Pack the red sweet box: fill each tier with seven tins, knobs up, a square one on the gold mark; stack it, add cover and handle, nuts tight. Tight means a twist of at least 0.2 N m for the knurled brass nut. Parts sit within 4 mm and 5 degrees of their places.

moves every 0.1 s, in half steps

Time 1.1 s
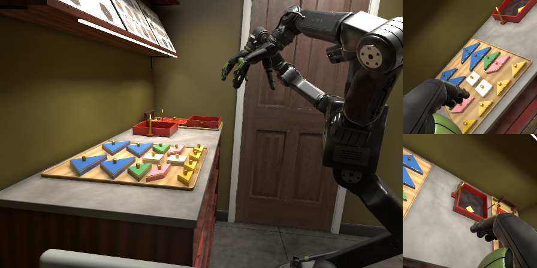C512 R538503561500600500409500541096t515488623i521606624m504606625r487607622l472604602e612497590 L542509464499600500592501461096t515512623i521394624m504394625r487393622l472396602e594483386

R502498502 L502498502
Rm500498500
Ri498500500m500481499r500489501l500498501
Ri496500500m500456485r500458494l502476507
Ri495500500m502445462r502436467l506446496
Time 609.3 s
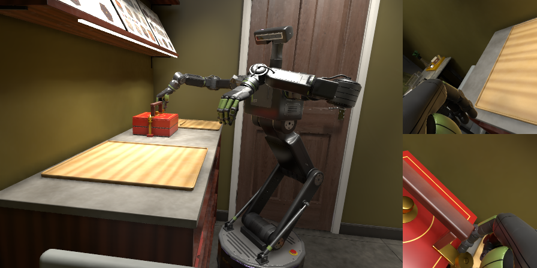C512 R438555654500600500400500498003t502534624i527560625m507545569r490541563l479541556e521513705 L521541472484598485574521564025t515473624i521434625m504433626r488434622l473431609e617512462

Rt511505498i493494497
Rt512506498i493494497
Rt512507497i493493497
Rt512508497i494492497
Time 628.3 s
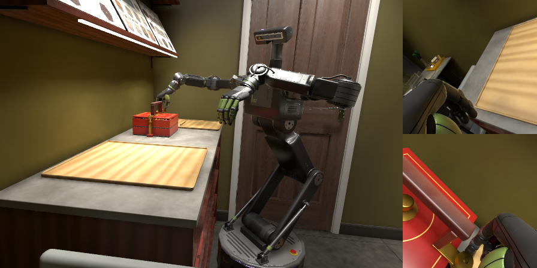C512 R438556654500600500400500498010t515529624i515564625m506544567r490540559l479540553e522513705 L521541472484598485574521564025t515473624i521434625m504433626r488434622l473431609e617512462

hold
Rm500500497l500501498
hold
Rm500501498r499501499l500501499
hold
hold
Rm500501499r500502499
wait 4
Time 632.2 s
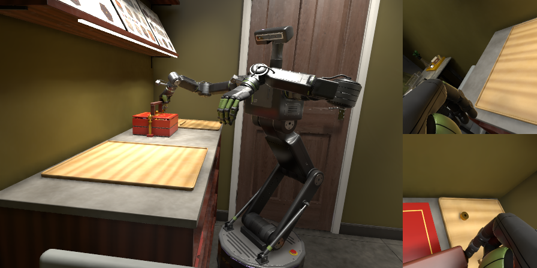C512 R440556656500600500442500582005t513532623i516559624m506545562r490543556l478542551e506524690 L521541472484598485574522564025t515473624i521434625m504433626r488434622l473431609e617512462

hold
R497496496500502500500
R502496498500508500500
R504496497498514502500
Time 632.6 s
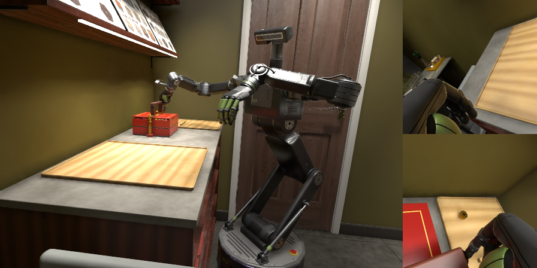C512 R440556656500600500446500584004t511533623i516558624m506545562r490543556l478542551e506524690 L521541472484598485574521564025t515473624i521434625m504433626r488434622l473431609e617512462

R502496498498516502500
R502496498500516500500
R502496498500514500500
R504498497500514500500
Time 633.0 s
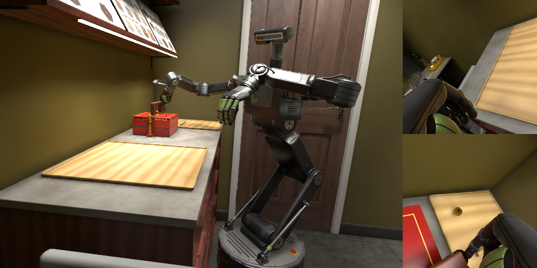C512 R440556657500600500456500590003t511534623i516558624m506545562r490543556l478542551e504525688 L521541472484598485574521564025t515473624i521434625m504433626r488434622l473431609e617512462

R504496499500516500500
R502496500498516500500
R502496498498516500500i501492498
R502496498500516500500
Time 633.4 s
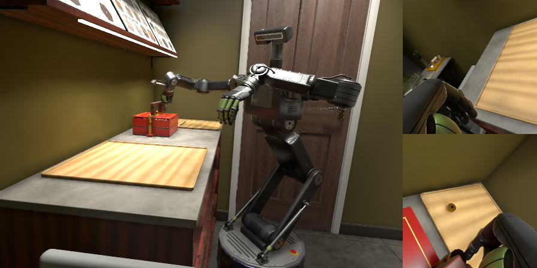C512 R441556657500600500466500594000t512537622i516556623m506545562r490543556l478542551e503519687 L521541472484598485573522564025t515473624i521434625m504433626r488434622l473431609e617512462

R502496500500516500500t504506499
R502498500498516500500t504506499i501494498
R502498498498514500500t504507499i501494498
R502496498500516500500i501494498
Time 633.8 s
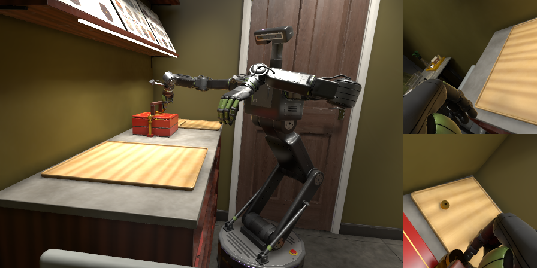C512 R441556657500600500478500598000t512539622i517553623m506545562r490543556l478542551e501514686 L521541472484598485574521564025t515473624i521434625m504433626r488434622l473431609e617512462

R502496500500520500500
R502498500500524500500t504506498i501494498
R502498500500526500500
R502496500498528500500
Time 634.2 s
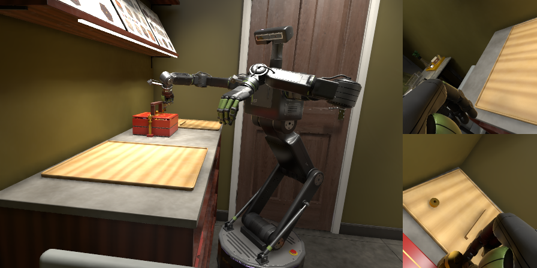C512 R442556657500600501496499600000t514543621i517551623m506545562r490543556l478542551e499508683 L521541472484598485574521564025t515473624i521434625m504433626r488434622l473431609e617512462

R504498497498528500500
R504498497500526500500
R504496499500526500500t502502500
R504496497500528500500i501496499
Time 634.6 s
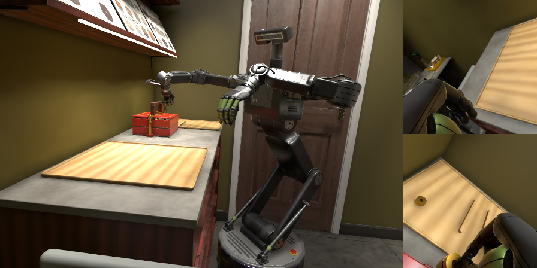C512 R442555657500600500517500599000t514543621i517550623m506545562r490543556l478542551e498504680 L521541472484598485574522564025t515473624i521434625m504433626r488434622l473431609e617512462

R503498495500534500500
R503498495500544500500t503503499i501495498
R502498500500494500500t502504499i500494498
hold
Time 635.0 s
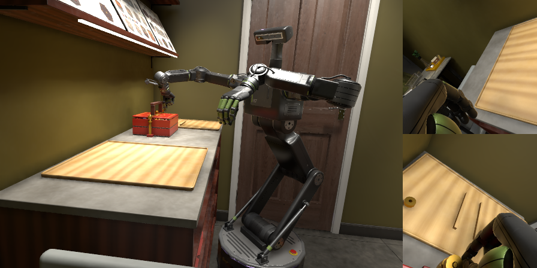C512 R443556657499600500525500597000t513544621i517550623m506545562r490543556l478542551e497499677 L520541472484598485574521564025t515473624i521434625m504433626r488434622l473431609e617512462

Ri501494498
Rt503504499
Rt503505499i501494498
R502498500t503504499
Rt502499500i499500499m500499503r500499502l500499501
Rt502488502i499511501m500500505r500499504l501497503
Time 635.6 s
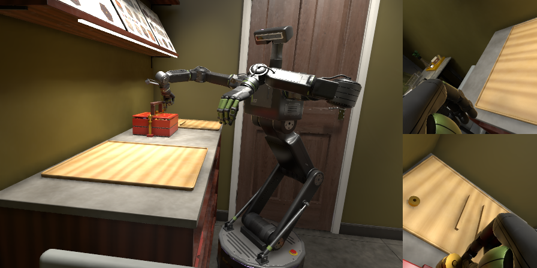C512 R443555657499600500523500597000t513543622i517550624m506545563r490543556l478542551e497499678 L521541472484598485574521564025t515473624i521434625m504433626r488434622l473431609e617512462

Rt502481503i498519502m500499510r500496507l501498507
Rt501480503i498518502m500499505r500498508
Rt502479502m500500503l500500504
Rt502479502m500500502l500500502
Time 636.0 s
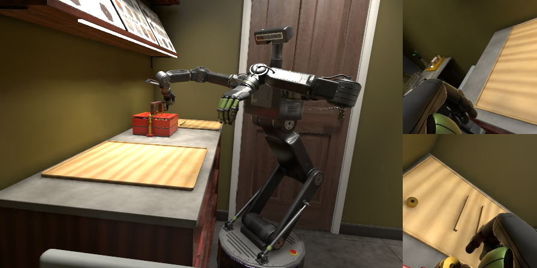C512 R443555658500600501524500597010t513532623i515569625m506544571r490540565l479539558e497499678 L521541473484598485574522564025t515473624i521434625m504433626r488434622l473431609e617512463

Rt503482501
Rt504485500r500500501l500500501
Rm500500502
hold
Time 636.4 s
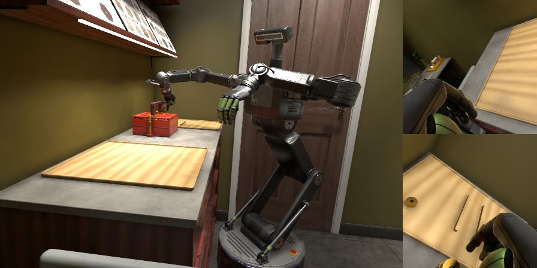C512 R443556659499600500524500597022t514520624i515570625m506544573r490540566l479539559e498500679 L521541473484598485574522564025t515473624i521434625m504433626r488434622l473431609e617512463

Rt503493500
hold
Rt503495500
Rt503496500
Rt502497500
hold
Rt502497501
hold
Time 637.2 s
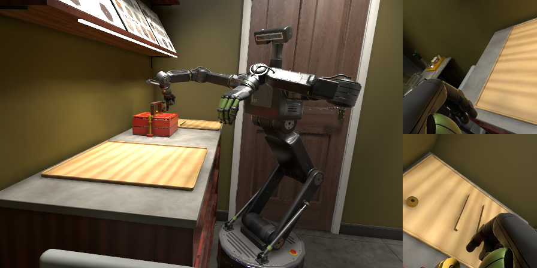C512 R443556658499600499524501597021t515521625i515570625m506544574r490540566l479539559e498500679 L521541473484598485574522564025t515473624i521434625m504433626r488434622l473431609e617512463

Rt502497500
R496494489502496500500t502497500
R493494485502474500500
R490494479502450500500t502497500
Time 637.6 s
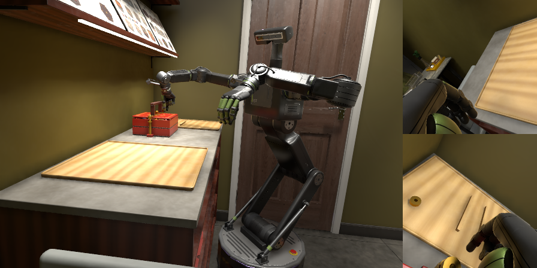C512 R443556658499600499517501599019t515523625i515570625m506544574r490540566l479539559e498500680 L521541473484598485574522564025t515473624i521434625m504433626r488434622l473431609e617512462

R504498499500508500500
Rt502496499
Rt502499499
hold
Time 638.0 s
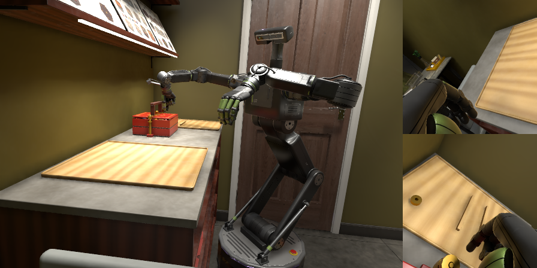C512 R443556658499600498520502598020t516522624i515570625m506544574r490540566l479539559e499500680 L521541472484598485573521564025t515473624i521434625m504433626r488434622l473431609e617512462

Rt501499500
R497496496502502500500t501492500i500507500
R497496496502504500500t501487500i500510500
R497498496502508498500t502486500
